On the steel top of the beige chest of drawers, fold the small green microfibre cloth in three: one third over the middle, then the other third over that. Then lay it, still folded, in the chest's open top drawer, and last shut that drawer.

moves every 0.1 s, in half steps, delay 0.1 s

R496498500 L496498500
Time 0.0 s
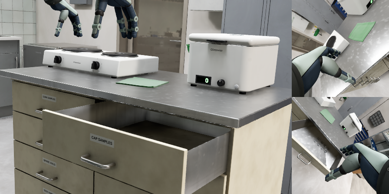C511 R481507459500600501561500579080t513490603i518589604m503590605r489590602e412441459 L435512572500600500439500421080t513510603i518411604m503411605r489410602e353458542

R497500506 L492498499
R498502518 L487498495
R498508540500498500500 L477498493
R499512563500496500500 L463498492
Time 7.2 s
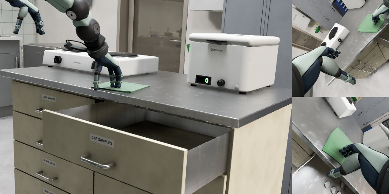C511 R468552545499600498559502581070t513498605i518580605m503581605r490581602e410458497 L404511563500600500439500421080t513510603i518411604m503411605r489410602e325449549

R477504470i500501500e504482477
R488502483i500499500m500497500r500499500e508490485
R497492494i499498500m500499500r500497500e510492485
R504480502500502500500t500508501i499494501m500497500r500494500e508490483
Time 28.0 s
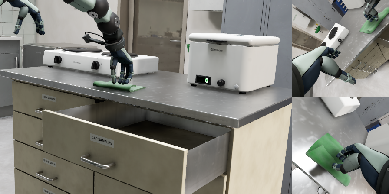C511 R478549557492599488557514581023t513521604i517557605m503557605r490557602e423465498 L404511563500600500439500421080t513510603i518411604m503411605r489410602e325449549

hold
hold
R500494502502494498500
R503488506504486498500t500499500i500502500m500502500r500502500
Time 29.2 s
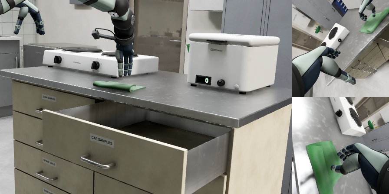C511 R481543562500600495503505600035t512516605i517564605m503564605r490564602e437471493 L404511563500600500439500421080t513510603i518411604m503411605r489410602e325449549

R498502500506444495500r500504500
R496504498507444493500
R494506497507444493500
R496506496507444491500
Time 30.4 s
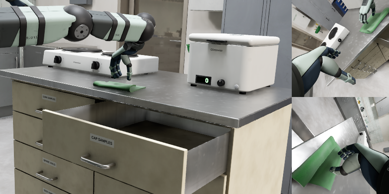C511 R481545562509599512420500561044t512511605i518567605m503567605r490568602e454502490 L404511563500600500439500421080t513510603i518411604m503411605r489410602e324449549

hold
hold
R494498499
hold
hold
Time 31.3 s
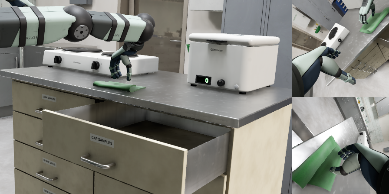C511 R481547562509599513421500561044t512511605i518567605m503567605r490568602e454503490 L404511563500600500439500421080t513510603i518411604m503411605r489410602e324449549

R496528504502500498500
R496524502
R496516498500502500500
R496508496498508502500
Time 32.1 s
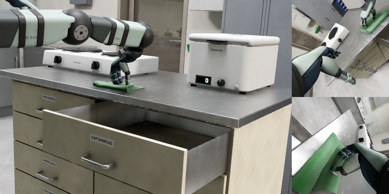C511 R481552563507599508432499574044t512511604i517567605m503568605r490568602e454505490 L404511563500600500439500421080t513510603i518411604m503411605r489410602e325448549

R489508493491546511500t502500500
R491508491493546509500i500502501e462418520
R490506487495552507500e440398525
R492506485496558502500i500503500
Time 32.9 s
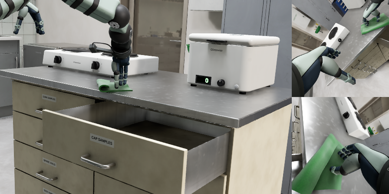C511 R477552559499600501506499600044t513512604i518569606m503568605r490568602e434474497 L404511563500600500439500421080t513510603i518411604m503411605r489410602e325449549

R492504483498568500500
R490504485500566500500i499500500e443474510
R490504485500566500500i500499500m500499500e458472499
R490504483500568500500e471476491
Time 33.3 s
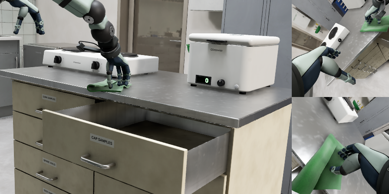C511 R476552556500600501552499585044t513512604i517569606m504568606r490568602e419466500 L404511563500600500439500421080t513510603i518411604m503411605r489410602e325449549

R490504483498568500500e481482492
R488504483498568500500t500499501e491492495
R488504485500568502500t500498500i500499499e498500500
R488504485500568502500m499499500e499508508
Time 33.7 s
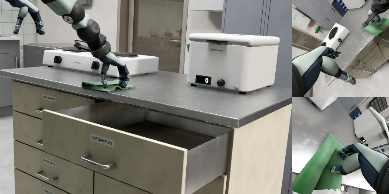C511 R474552553500600501589499546044t513511605i518568605m504568605r490568602e414461498 L404511563500600500439500421080t513510603i518411604m503411605r489410602e325449549

R490504485498566500500e498516518
R488504485498566500500t500499500e498524522
R488504485500568500500e503530526
R488504483500568502500
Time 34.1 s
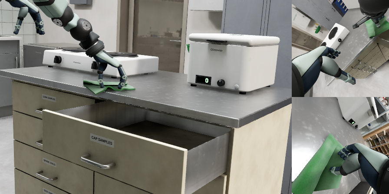C511 R473552551500600500600500505044t513510604i518567605m503567605r490568602e414463500 L404511563500600500439500421080t513510603i518411604m503411605r489410602e325449549

R488504483500568502500i499501501
R486504485500566500500
R489504487500566500500m501500500
R489504487500564502500t500500501i500501500
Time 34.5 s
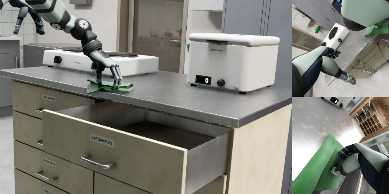C511 R471552548501600500591500458044t513510604i517567606m503567605r490568602e413470506 L404511563500600500439500421080t513510603i518411604m503411605r489410602e325448549

R490504487500556502500
R491504489500542500500t500501500i501501500m500501500
R493504493500526500500
R495502494
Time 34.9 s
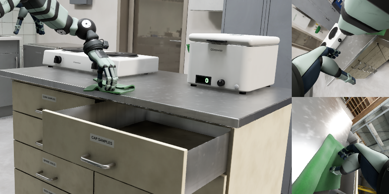C511 R470552547501600500570500428044t512511605i517568605m504567605r490568602e412479512 L404511563500600500439500421080t513510603i518411604m503411605r489410602e325448549

R495494494
R495482492500496502500t501500500
R493466489500482502500
R490454485500472500500
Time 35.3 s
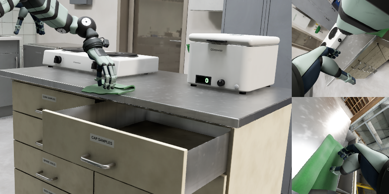C511 R469550546500600500570500429044t513511605i518568606m504568605r490568602e411479512 L404511563500600500439500421080t513510603i518411604m503411605r489410602e325448549

R488458483500470500500i500499500
R490470485500476500500
R493486493500486500500
R498496498
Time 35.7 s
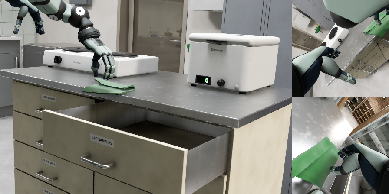C511 R467542543500600500583500444044t513511605i518568606m504568605r490568602e410467505 L404511563500600500439500421080t513510603i518411604m503411605r489410602e325448549

hold
Rt499500500
hold
hold
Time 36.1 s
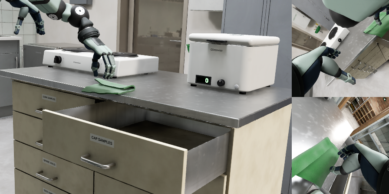C511 R467543544500600500583500445044t513511605i518567606m504568605r490568602e409466505 L404511563500600500439500421080t513510603i518411604m503411605r489410602e325448549

R500498496
R504498496
hold
R502500496
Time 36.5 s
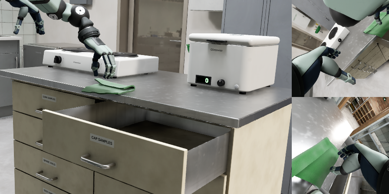C511 R468542543500600500583500444044t512511605i518567606m504568605r490568602e410466504 L404511563500600500439500421080t513510603i518411604m503411605r489410602e325448549

hold
hold
R498498500500492498500
R498498502500482496500
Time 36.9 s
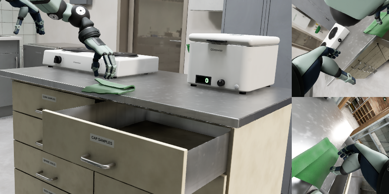C511 R468542543500600500583500445044t512511605i518567606m504568605r490568602e410466504 L404511563500600500439500421080t513510603i518411604m503411605r489410602e325448549

R498498504500468496500
R499498506500456496500
R499500508499448494500e511476473
R499500508499444492500e515476470
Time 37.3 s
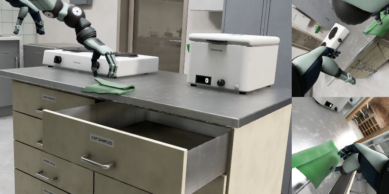C511 R468542545503600500595497469044t512511605i518567606m504568605r490568602e409462501 L404511563500600500439500421080t513510603i518411604m503411605r489410602e325448549

R501498510499442492500
R501498510499444492500
R499500510499444492500
R499502508501444492500
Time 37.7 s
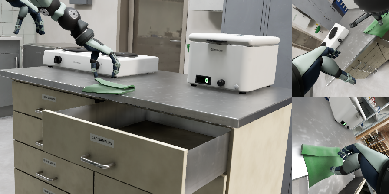C511 R468543547509600501599491511044t512511605i518567606m504568605r490568602e411456494 L404511563500600500439500421080t513510603i518411604m503411605r489410602e325449549

R499504510505444489500
R499508510507446489500
R497510510509446487500
R499512510509446487500
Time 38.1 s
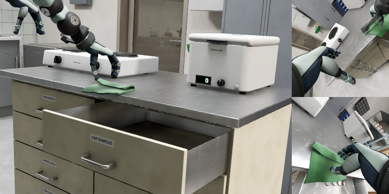C511 R468544550514599510585483549044t512511605i518567606m504568605r490568602e415453488 L404511563500600500439500421080t513510603i518411604m503411605r489410602e325449549

R499512508509450489500
R499514506507458489500
R498518504505472493500
R498522502504484496500
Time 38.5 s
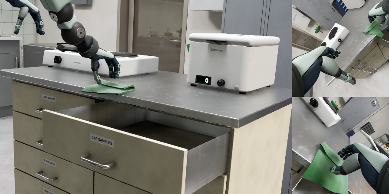C511 R468547553517596521562473573044t512511605i518567606m504568605r490568602e424453483 L404511563500600500439500421080t513510603i518411604m503411605r489410602e325449549

R498520500
R498516500500498500500t500502500i500498500m500499500r500499500
R498508498t501504500r500496500
R498506496500500500500t501509499i500495499m500497500r500494500
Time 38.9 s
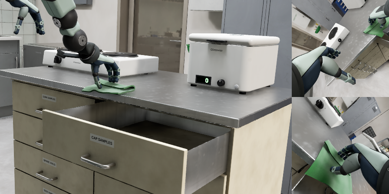C511 R468550553517596523558471576042t512512605i518567606m504567605r490567602e427456483 L404511563500600500439500421080t513510603i518411604m503411605r489410602e325449549

R498506496502500498500t501501500i500498500r500498500
R498506496504500498500t501504500i500496500r500498500
R495504494504500498500t501511498i500492499m500496499r500496500
R495504494504500498500t500500501i500498500m500498500r500497500
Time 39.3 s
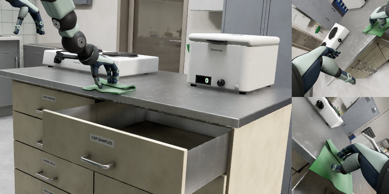C511 R468551552519595524558469576031t513519604i518562605m504565605r490563602e428456483 L404511563500600500439500421080t513510603i518411604m503411605r489410602e325449549

R495504494504500498500t500498501i500499500m500496500r500498500
R495500494504500498500t500499500i500499500m500500501r500497500
R495502494504502498500t500505499i500495499m500498500r500495500
Rt499494501i500500501m500498500r500500499
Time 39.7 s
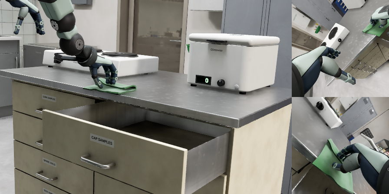C511 R467551552520594527557466575023t513524603i518559605m504562605r490559602e428456483 L404511563500600500439500421080t513510603i518411604m503411605r489410602e325449549

R498494498t499492501i500502500r500502500
R498488498t499489502r500503500
R497482494t499491501i500501500
R499476490502498500500t500492501i500502500m500502500r500502500
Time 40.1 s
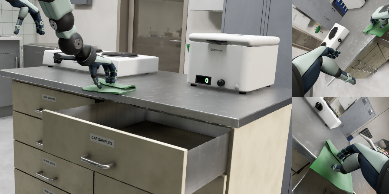C511 R467550551521594527558466574028t512518604i518559605m504560605r490560602e427455483 L404511563500600500439500421080t513510603i518411604m503411605r489410602e325449549

R500478484504498502500t500495500i500504500m500504500r500504500
R500484480504498502500t501501500i500502500m500502500r500502500
R502490478504498502500t501500499i500505500m500504500r500505500
R502490480504498502500i500502500m500502500r500502500
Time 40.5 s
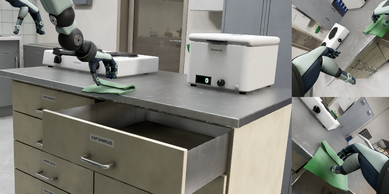C511 R467546548520593530557464574036t512514605i518562605m504562605r490563602e428453478 L404511563500600500439500421080t513510603i518411604m503411605r489410602e325449549

R500490480504498502500t500496500i500505500m500506500r500505500
R500492480504498504500t500495500i500505500m500506500r500505500
R498494484
R499494488502500500500
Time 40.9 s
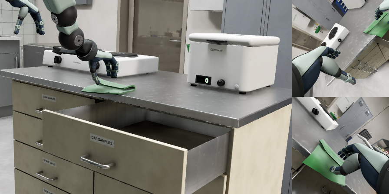C511 R468544544517593533557463574045t513510604i518568605m504569605r489568602e430452472 L404511563500600500439500421080t513510603i518411604m503411605r489410602e325449549

R499496494502500500500
hold
hold
hold
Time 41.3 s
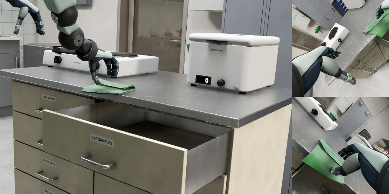C511 R468544543517593534557463573048t513509604i518569605m504570605r489570602e431451470 L404511563500600500439500421080t513510603i518411604m503411605r489410602e325449549

hold
hold
R496498502
hold
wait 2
